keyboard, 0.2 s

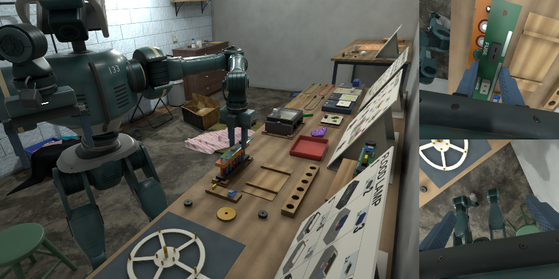R -322 246 494, 0 100 0, -80 0 -59, 110. L 69 418 818, 0 100 0, 83 0 -55, 33. Base. Camera 1328, -3 44 90, 100 6 0

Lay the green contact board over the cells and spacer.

L> a10 f3 w7 x33
